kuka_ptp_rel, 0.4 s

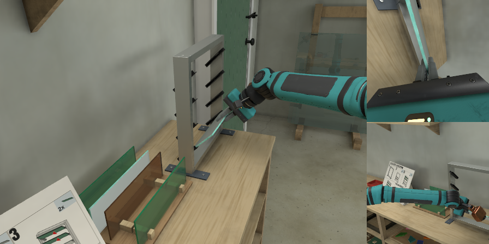R joints 55 -2 104 40 49 27, 546 -502 146, 70 -14 -70, 69 -14 71, 5. Camera 440 485 638, 22 -87 -45, -97 -22 -4

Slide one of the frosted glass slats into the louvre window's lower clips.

PTP_REL {A1 -2.38, A2 3.17, A3 0.36, A4 1.15, A5 -4.19, A6 -0.83}
GRIP(0.0)
